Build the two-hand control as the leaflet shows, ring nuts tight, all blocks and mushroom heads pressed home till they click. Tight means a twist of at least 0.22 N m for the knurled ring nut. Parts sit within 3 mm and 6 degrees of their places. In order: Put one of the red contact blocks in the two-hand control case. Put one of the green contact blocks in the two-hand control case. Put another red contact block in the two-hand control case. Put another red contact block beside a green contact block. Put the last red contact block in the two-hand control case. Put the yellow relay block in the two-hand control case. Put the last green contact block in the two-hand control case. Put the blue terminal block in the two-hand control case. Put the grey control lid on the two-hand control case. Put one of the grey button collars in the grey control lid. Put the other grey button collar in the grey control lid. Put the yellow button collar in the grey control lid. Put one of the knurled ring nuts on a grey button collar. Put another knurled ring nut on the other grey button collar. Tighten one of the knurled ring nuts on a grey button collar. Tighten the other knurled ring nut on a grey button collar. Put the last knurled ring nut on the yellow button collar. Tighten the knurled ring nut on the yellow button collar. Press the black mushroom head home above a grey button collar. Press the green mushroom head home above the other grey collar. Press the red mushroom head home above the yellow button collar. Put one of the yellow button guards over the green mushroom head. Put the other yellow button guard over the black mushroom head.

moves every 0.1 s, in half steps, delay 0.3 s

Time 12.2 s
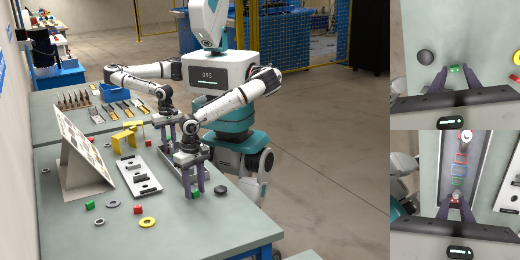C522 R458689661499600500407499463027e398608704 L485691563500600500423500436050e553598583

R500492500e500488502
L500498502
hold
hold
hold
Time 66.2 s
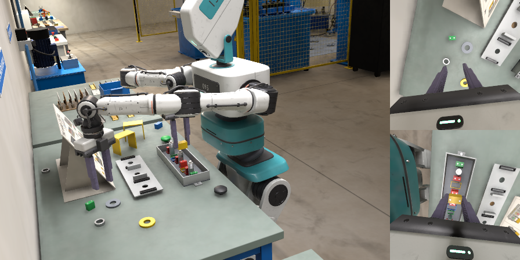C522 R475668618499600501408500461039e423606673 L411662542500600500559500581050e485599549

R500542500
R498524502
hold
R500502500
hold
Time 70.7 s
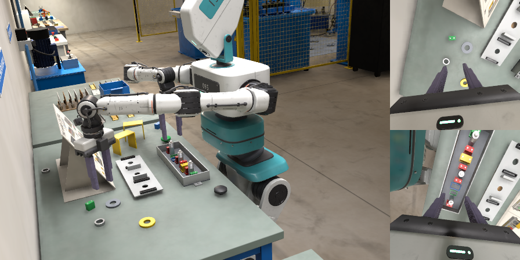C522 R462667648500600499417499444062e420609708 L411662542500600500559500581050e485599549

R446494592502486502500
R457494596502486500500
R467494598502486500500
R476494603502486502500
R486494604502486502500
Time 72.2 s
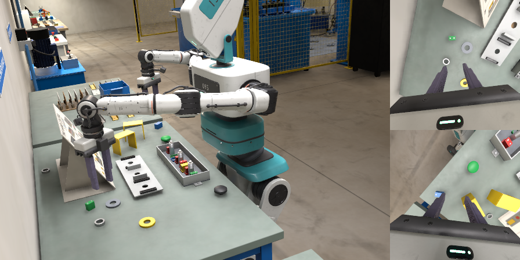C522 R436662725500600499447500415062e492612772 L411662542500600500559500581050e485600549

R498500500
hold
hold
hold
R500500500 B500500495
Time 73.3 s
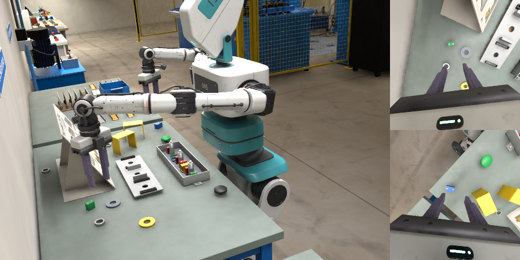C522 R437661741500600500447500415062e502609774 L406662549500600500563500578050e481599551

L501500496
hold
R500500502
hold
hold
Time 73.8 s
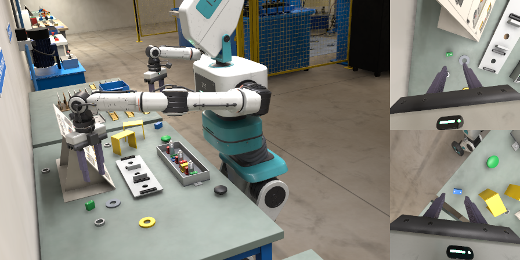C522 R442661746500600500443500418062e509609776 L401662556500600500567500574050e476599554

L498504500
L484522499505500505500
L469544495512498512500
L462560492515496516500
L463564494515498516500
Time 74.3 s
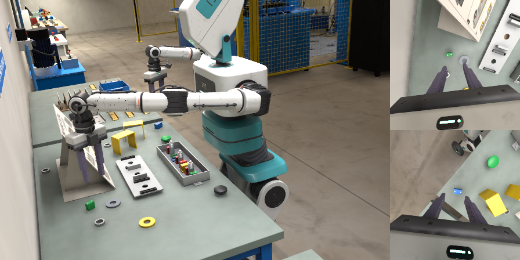C522 R442661747500600500443500418062e509609776 L400663556499600500567500574050e476600555

L473550498510500513500
L488534498
L496522499
L498516500
hold
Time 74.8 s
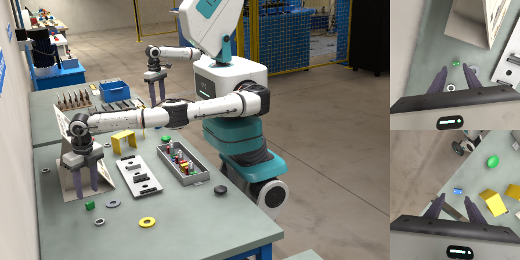C522 R442661747500600500443500418062e509609776 L392677555488599511566500575050e475609553

hold
hold
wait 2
L501520508
L503538516
L500546512
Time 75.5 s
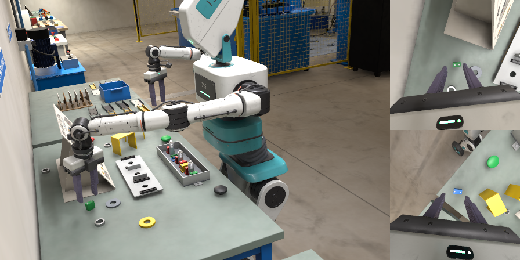C522 R442661747500600500443500418062e509609776 L392680555487599511566500575050e475611553

L498542502
L500526502
L500508500
hold
L500500500500500500466
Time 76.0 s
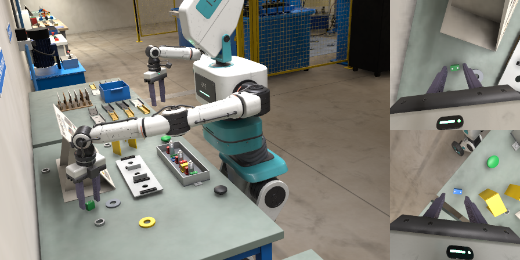C522 R442661747500600500443500418062e509609776 L392689557487599511566500575050e475616553

L500500500
hold
hold
hold
hold
hold
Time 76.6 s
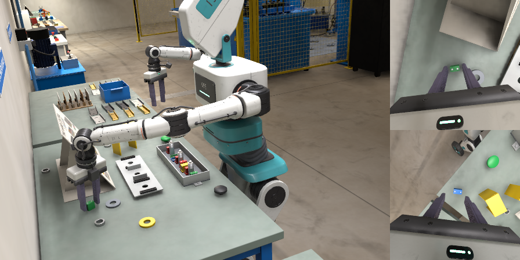C522 R442661747500600500443500418062e509609776 L392690557487599511566500575034e475617553

hold
R496524499 L505466505e508472485
R492550499500498500500e500500500 L513432516500502500500e514450473
R492566499 L528426538500506500500
R489570498500498500500 L546446561502510500500
R492556499 L559466574502512500500
R496536501 L564486581502514498500
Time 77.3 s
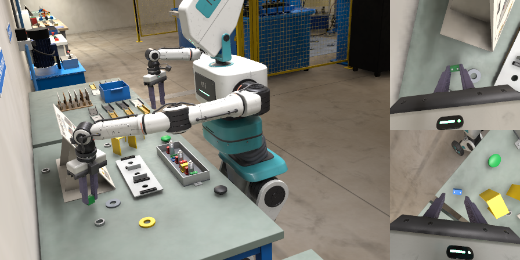C522 R441666746500600500443500418062e509609776 L393683558487598511566501575027e477611549

R498522500 L564496585502512498500e521480478
R500516498 L564498585502512498500e514478488
L566500584502512498500e507484495
R500502500 L564500585502512500500e502490500
L564500585502512500500e499490504
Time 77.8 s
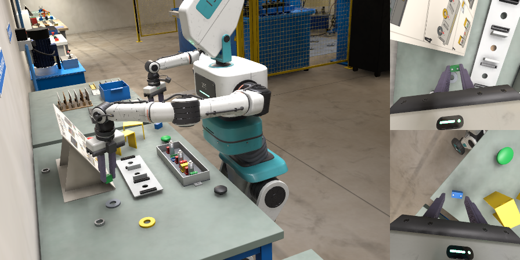C522 R439680746500600500444500417062e508608776 L408675578487598512574501568027e485602539

L564498585502512500500e496484511
L566500584500512498500
L566500583500512498500
L564498585502512500500
L564498585502512500500
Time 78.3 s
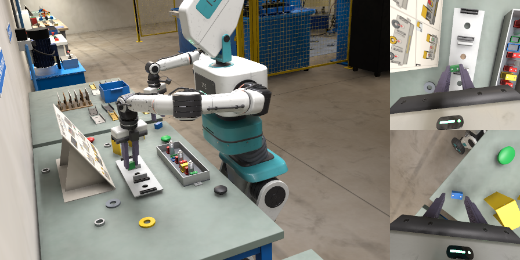C522 R439681746500600500444500417062e508608776 L426674602489598514581501559027e486597539

L564498583502512498500e478484542
L564500583500512498500
L564500583500512500500
L564502583502512500500
L561514579502512500500
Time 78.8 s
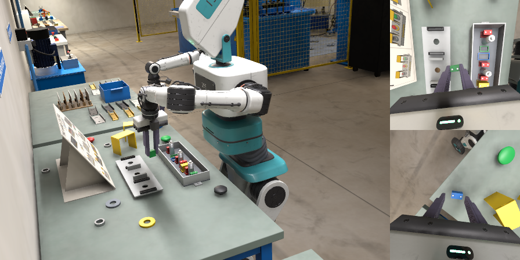C522 R439681746500600500444500417062e508608776 L444674625491598515587500549027e481594548

L556528572502512500500e478504562
L536542545e483512545
L512550514500504500500e489520518
L502540502
L498524500
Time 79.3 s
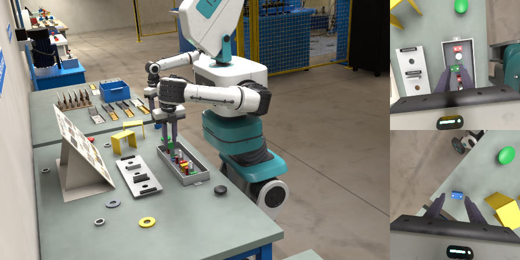C522 R439681746500600500444500417062e508608776 L460676645493598516592501540027e474593564

L498510500
hold
hold
hold
hold
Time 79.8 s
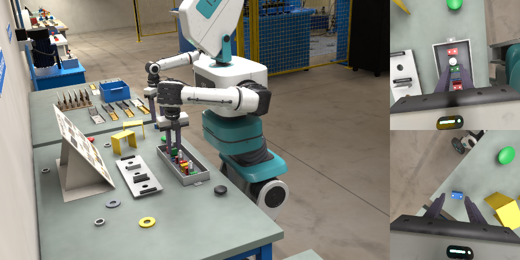C522 R439681746500600500444500417062e508608776 L463686649493598516593500538027e472597567

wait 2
R497518496500498500500 L500502498
R494538491 L501506496
R495546493 L501510496
R498540498e492506501 L500512498
R500524500 L498512500
L496512503
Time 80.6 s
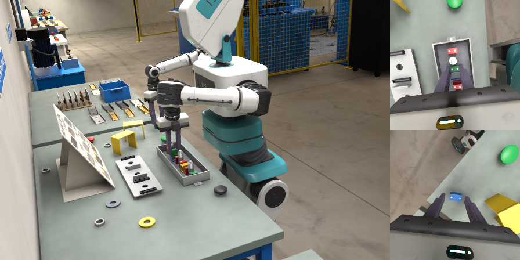C522 R439685745500600500445500417062e506608776 L463687649493598516593501538027e472597567

L500514500
L504520497
L502522498
L500522500
L500510500
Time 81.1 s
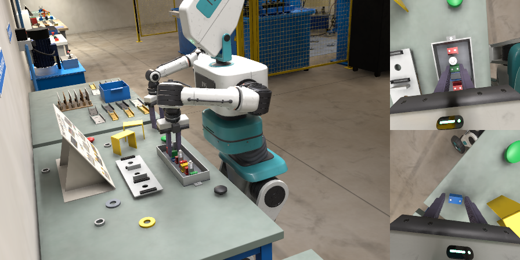C522 R439690745500600500445500417062e505609776 L463689649493598516593501538027e472598567

R498502500500500500466 L500496500
L500494500
L500494500500500500500
hold
hold
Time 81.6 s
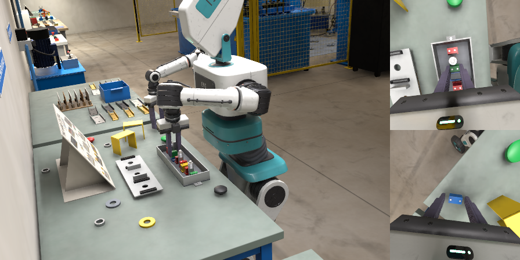C522 R438691745500600500445500417062e505609776 L463689649493598516593500538027e472598567

hold
hold
hold
L500494500500500500512
hold
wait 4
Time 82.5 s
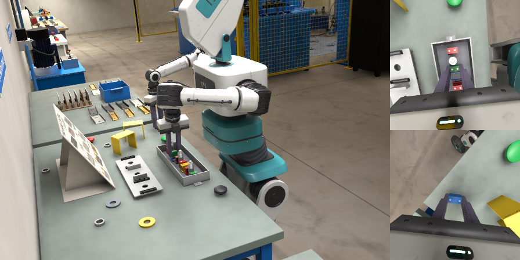C522 R438691745500600500445500417039e505609776 L463689649493598516593500538027e472598567

R500482500 L502484498
R500452500 L500452498
R501424494500502500500 L495436493500506500500
R504408485500506500500 L486442486498520498500
R508416464500512498500e488510502 L476456478496530499540
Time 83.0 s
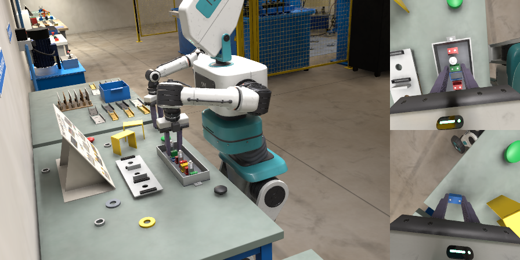C522 R438689745500600500445500417039e506609776 L463686649493598516593500538039e472597566

R516436437500514498500 L471470472496536499540
R523460415500514498500 L467480469496538499540e505502483
R525484405500514498500 L464488467496538499540
R522498399498516498500 L462494466496538501540
R518500398498516498500 L462498466496538501540
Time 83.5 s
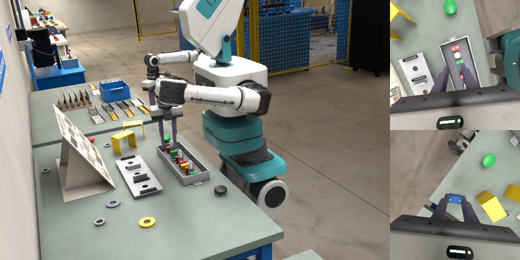C522 R440668737499600500439500421039e504610776 L458672644497599515598500518039e475594561

R510500397498514500500 L462498464494536503540
R498502397498514500500 L462498464494536503540
R496502397498516498500 L462498466496538501540
R501500396498514498500 L462498466496538501527
R512500397498514500500e382512424 L462498464494538503500e502500498
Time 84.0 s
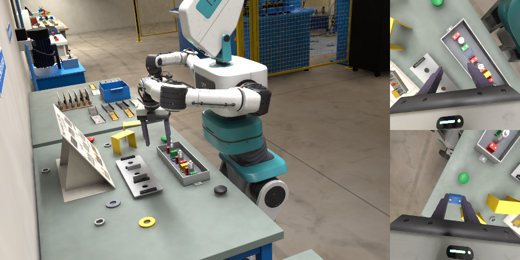C522 R446666710499600501428500431039e483611774 L448670634502599511598500482079e475596557

R522500399498514500500 L462498464495538505500e502500498
R533500402500514500500 L462496466497538505500e500500500
R542500406500514498500 L462496466496538503500
R548498411498514498500 L460498464496536503500
R557500414498514498500 L460498466497536505500
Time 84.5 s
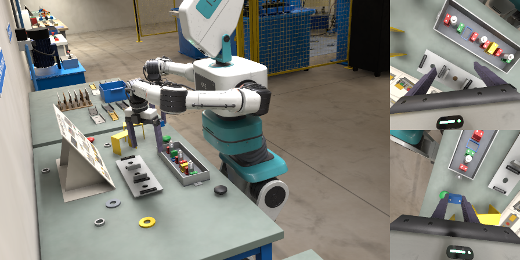C522 R448666681499600500419500441039e448615754 L437670624504600506585500447119e475598557

R553506412498516500500 L462498466497538505500
R538514409498516500500 L462498466497538505500
R525534417498514498500 L460498466499538504500
R518564436498514498500e489530435 L460496466499538504500
R510576460498510500500e497540466 L470498475499528504500
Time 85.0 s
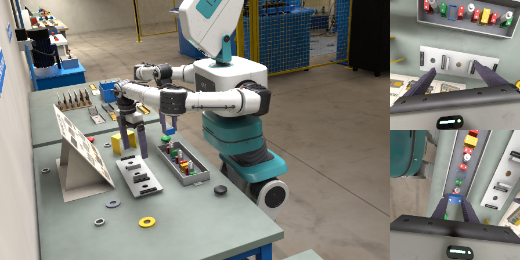C522 R461666656499600501412500453039e428614721 L427669614503600502561500421124e475600557

R503568483498504500500e502540489 L486500490498512502500
R499552496e502530510
R498532502 L500500500
R500514500
R500506500
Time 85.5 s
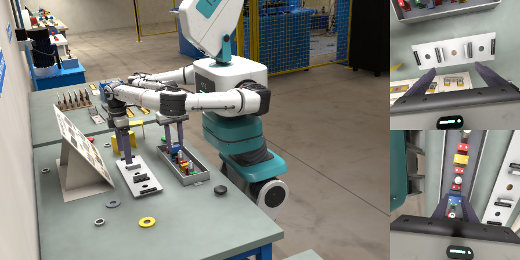C522 R466682641500600501408500462039e425622704 L418669607500600500537500407124e474601557

hold
hold
hold
hold
hold
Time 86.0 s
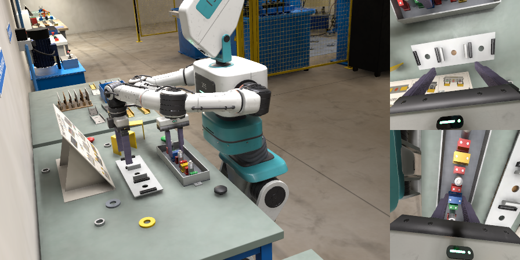C522 R466686642500600500408500462039e426624705 L418669607500600500537500407124e474601557

hold
R502502500500502500500
R502506500
R502510500500502500500
R500510500
R498510500
R496510501
R500512500
